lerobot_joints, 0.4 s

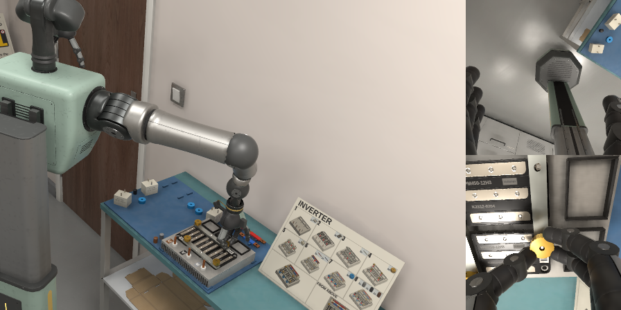R joints 38 92 -77 104 -52 -8 124, 302 -546 88, -1 0 -100, 92 -40 -1, 12, tips 0 -16 144, 23 9 145, 0 14 146, -23 78 144. L joints 150 37 -120 113 -84 46 -114, 438 209 547, 0 0 -100, 0 -100 0, 126, tips 0 76 145, 23 -74 147, 0 -74 147, -23 -74 147. Torso joints 923. Base. Camera -1084 -878 1239, 84 22 -49, 33 -93 14
{"right_j1.pos": 38.4, "right_j2.pos": 91.8, "right_j3.pos": -77.4, "right_j4.pos": 104.3, "right_j5.pos": -52.2, "right_j6.pos": -7.8, "right_j7.pos": 123.7, "right_grip.pos": 10, "right_thumb_x.pos": 0.0, "right_thumb_y.pos": -16.1, "right_thumb_z.pos": 144.0, "right_index_x.pos": 23.0, "right_index_y.pos": 8.7, "right_index_z.pos": 145.1, "right_middle_x.pos": 0.0, "right_middle_y.pos": 14.0, "right_middle_z.pos": 145.6, "right_ring_x.pos": -23.0, "right_ring_y.pos": 78.4, "right_ring_z.pos": 144.5, "left_j1.pos": 150.1, "left_j2.pos": 37.3, "left_j3.pos": -119.5, "left_j4.pos": 113.2, "left_j5.pos": -83.6, "left_j6.pos": 45.9, "left_j7.pos": -113.9, "left_grip.pos": 100, "left_thumb_x.pos": 0.0, "left_thumb_y.pos": 75.7, "left_thumb_z.pos": 144.9, "left_index_x.pos": 23.0, "left_index_y.pos": -74.1, "left_index_z.pos": 146.5, "left_middle_x.pos": 0.0, "left_middle_y.pos": -74.1, "left_middle_z.pos": 146.5, "left_ring_x.pos": -23.0, "left_ring_y.pos": -74.1, "left_ring_z.pos": 146.5, "t1.pos": 922.8, "forward.pos": 0.0, "left.pos": 0.0, "turn_left.pos": 0.0}

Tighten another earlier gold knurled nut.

{"right_j1.pos": 38.0, "right_j2.pos": 92.1, "right_j3.pos": -77.2, "right_j4.pos": 104.8, "right_j5.pos": -52.0, "right_j6.pos": -7.9, "right_j7.pos": 136.8, "right_grip.pos": 0, "right_thumb_x.pos": 0.0, "right_thumb_y.pos": 5.3, "right_thumb_z.pos": 133.5, "right_index_x.pos": 23.0, "right_index_y.pos": -6.3, "right_index_z.pos": 137.8, "right_middle_x.pos": 0.0, "right_middle_y.pos": -3.2, "right_middle_z.pos": 138.2, "right_ring_x.pos": -23.0, "right_ring_y.pos": 78.2, "right_ring_z.pos": 144.4, "left_j1.pos": 150.1, "left_j2.pos": 37.3, "left_j3.pos": -119.5, "left_j4.pos": 113.2, "left_j5.pos": -83.5, "left_j6.pos": 45.8, "left_j7.pos": -113.9, "left_grip.pos": 100, "left_thumb_x.pos": 0.0, "left_thumb_y.pos": 75.7, "left_thumb_z.pos": 144.9, "left_index_x.pos": 23.0, "left_index_y.pos": -74.1, "left_index_z.pos": 146.5, "left_middle_x.pos": 0.0, "left_middle_y.pos": -74.1, "left_middle_z.pos": 146.5, "left_ring_x.pos": -23.0, "left_ring_y.pos": -74.1, "left_ring_z.pos": 146.5, "t1.pos": 922.9, "forward.pos": 0.0, "left.pos": -0.1, "turn_left.pos": 0.0}
